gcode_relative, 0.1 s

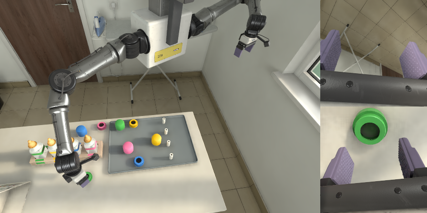R 364 -721 56, 0 0 -100, 98 21 0, 72. L 355 346 370, 0 0 -100, 0 -100 0, 94. Base. Camera 806 -635 940, -50 42 -76, 59 80 5

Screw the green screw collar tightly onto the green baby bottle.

T1 G91 G1 X-2.0 Y5.2 Z-8.3
